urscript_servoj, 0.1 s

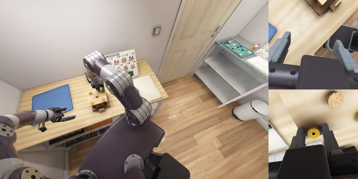R joints 6 45 31 72 0 32 -144, 505 -233 134, -1 0 -100, 67 74 0, 40. L joints -3 29 45 71 45 43 -121, 491 61 209, 2 -48 -88, -100 -4 0, 94. Torso joints 881. Base. Head -52 59. Camera -14 -55 891, 32 -41 -85, -79 -61 0
servoj([0.0988, 0.7852, 0.5410, 1.2635, 0.0026, 0.5560, -2.5112]) # right
rq_move(148) # right
servoj([-0.0487, 0.5012, 0.7789, 1.2342, 0.7805, 0.7441, -2.1035]) # left
rq_move(1) # left
set_torso([0.881])
set_base([0.000, 0.000, 0.0000])
set_head([-0.9154, 1.0215])

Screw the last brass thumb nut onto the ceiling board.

servoj([0.0995, 0.7811, 0.5443, 1.2675, 0.0096, 0.5476, -2.5169]) # right
set_base([0.000, 0.000, 0.0003])
